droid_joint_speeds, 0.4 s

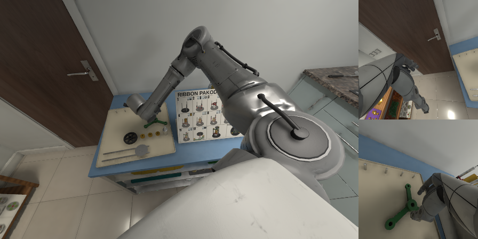R joints 88 42 -117 110 59 -80 154, 630 -202 58, 0 0 -100, 53 -84 0, 34, tips 13 16 134, 16 86 135, 7 47 80, -11 44 71. L joints 62 69 -19 124 75 -107 57, 583 315 465, 0 0 -100, -100 0 0, 104, tips 9 10 133, 25 -112 135, 7 -113 135, -11 -113 131. Torso joints 747. Base. Head -35 50. Camera 119 -43 641, 52 -37 -77, -57 -82 0

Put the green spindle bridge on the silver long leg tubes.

[-0.01, 0.01, 0.00, 0.00, -0.01, 0.00, 0.00, 0.67, 0.000, 0.000, 0.000, 0.000, 0.000, 0.000, 0.000, 0.000, 0.000, 0.000, 0.000, 0.000, 0.00, 0.00, 0.00, 0.00, 0.00, 0.00, 0.00, 0.00, 0.000, 0.000, 0.000, 0.000, 0.000, 0.000, 0.000, 0.000, 0.000, 0.000, 0.000, 0.000, 0.000, 0.000, 0.000, 0.000, 0.00, 0.00]
